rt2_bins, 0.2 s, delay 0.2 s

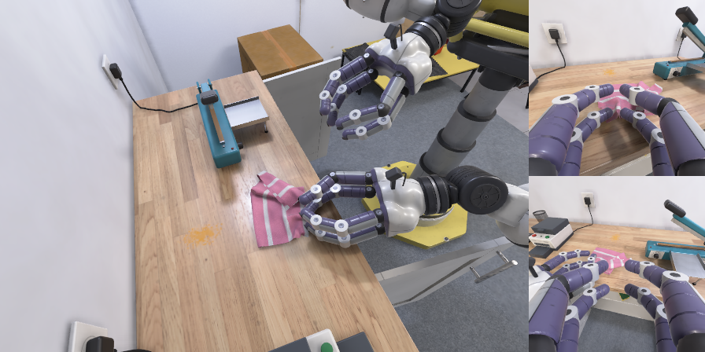R 718 -146 1022, 85 -14 -50, -17 -99 0, 32, tips 30 -29 234, 29 29 234, -29 29 235, -29 -29 235. L 901 -54 904, 73 -64 -24, -66 -75 0, 11, tips 29 17 235, 29 -19 235, -29 -21 235, -29 20 235. Camera 1152 144 1469, -34 -51 -79, -76 64 -8

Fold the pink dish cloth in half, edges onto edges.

0 128 128 128 128 128 128 214 128 128 128 128 128 128 128 128 128 128 128 128 129 129 128 128 128 128 255 128 125 128 128 130 128 128 131 128 128 125 128
